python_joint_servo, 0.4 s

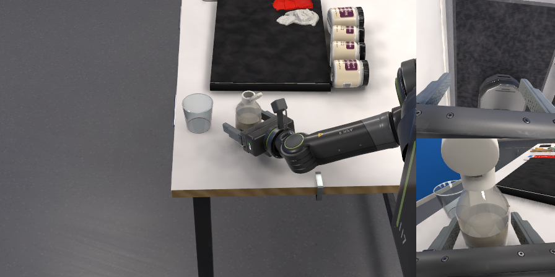R joints -24 42 89 -48 -48 -71, 332 -677 45, 53 -81 -26, -84 -55 0, 80. L joints 44 9 57 11 -101 6, 641 234 67, 0 0 -100, 0 -100 0, 110. Torso joints 870. Camera 377 527 1081, 2 -74 -67, -100 0 -3
right.servo_j([-0.421, 0.726, 1.558, -0.839, -0.835, -1.242])
right.gripper.move(0.080)
left.servo_j([0.774, 0.157, 1.002, 0.186, -1.758, 0.102])
left.gripper.move(0.110)
torso.move(0.870)

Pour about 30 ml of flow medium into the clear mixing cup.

right.servo_j([-0.421, 0.726, 1.560, -0.834, -0.836, -1.247])
right.gripper.move(0.070)
